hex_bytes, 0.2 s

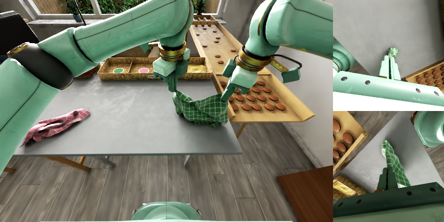R 199 263 273, -4 99 9, -45 7 -89, 2. L 22 263 317, 5 99 9, 66 -10 75, 2. Base. Head 0 52. Camera 1206, 0 78 62, 100 0 0

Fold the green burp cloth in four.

79C71873D8387C870FFFF88584A72F7A982969BF37800800800800800
